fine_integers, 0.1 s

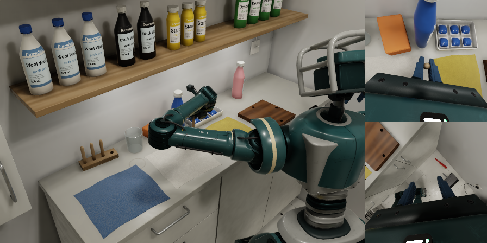R 339 -338 215, 34 0 -94, -1 -100 0, 55. L 469 340 132, 56 13 -82, 24 -97 1, 13. Base. Camera -704 632 916, 81 -17 -56, -20 -98 0
33946,-33831,21518,-30893,110,-5498,5533,46931,34046,13195,-29133,-3515,-9297,1275,0,0,0

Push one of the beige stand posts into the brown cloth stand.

33975,-33823,21557,-30882,107,-5504,5533,48787,28813,13297,-29515,-2558,-9368,50,-28,10,2
